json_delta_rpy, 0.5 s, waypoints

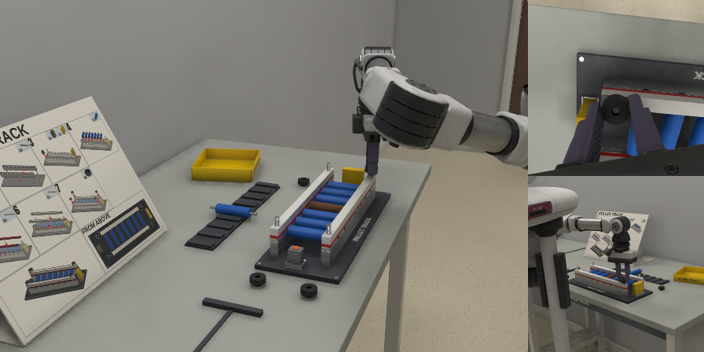R 525 -213 907, 0 -1 -100, 10 99 -1, 27. Base. Camera 812 1077 1354, -4 -94 -34, -100 4 -1

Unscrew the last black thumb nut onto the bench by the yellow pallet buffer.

{"arm": {"position": {"x": 0.3, "y": 0.4, "z": -0.1}, "rotation": {"roll": 0.0, "pitch": -0.1, "yaw": 70.4}, "grip": 0.00}, "base": {"forward": -0.1, "left": -0.1, "turn_left": 0.0}}
